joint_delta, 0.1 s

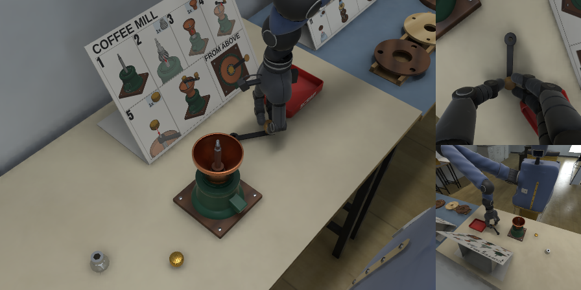R joints 129 40 -125 135 -64 15 -149, 551 -193 44, 0 0 -100, 85 -52 0, 12, tips 0 -18 176, 15 14 177, -15 18 178. Torso joints 495. Camera 103 434 873, 45 -46 -77, -71 -70 0

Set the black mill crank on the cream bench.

R499501500500500500500503t500498500i500503500m500503500
